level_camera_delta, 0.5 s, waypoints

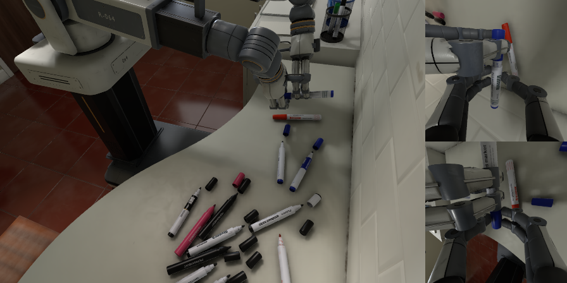R 154 456 552, 36 83 43, -21 52 -83, 13, tips 0 -15 144, 12 15 146, -12 16 146. L 203 443 541, 2 82 -57, 43 51 75, 12, tips 0 15 145, 12 -14 146, -12 -14 146. Camera 536, -7 75 66, 100 10 0

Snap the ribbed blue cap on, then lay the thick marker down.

R503500501500500500487t500531482i500472486m500472486 L500500500500500500488t500468481i500526486m500527486
